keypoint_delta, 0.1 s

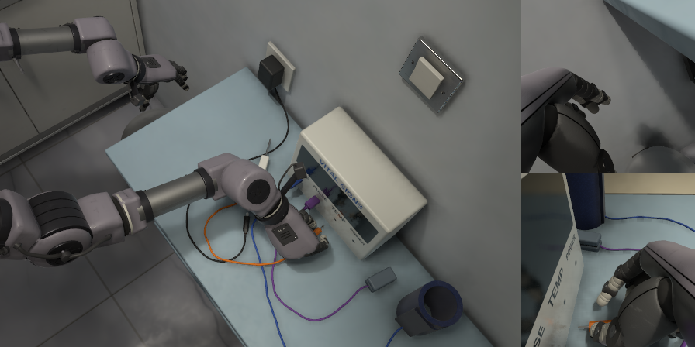R 198 998 327, 46 83 33, 42 12 -90, 9, tips 15 30 124, 22 64 126, 5 44 74, -11 40 66, -27 38 59. L -136 1122 703, 0 100 0, -79 0 -61, 96, tips 15 12 123, 26 -105 124, 5 -106 125, -16 -106 122, -40 -102 103. Camera 1855, 8 91 41, 100 -9 0

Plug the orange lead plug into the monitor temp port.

R500510496496497511502498504t500500500i500500500m500500500r501500500l500500500 L500500500
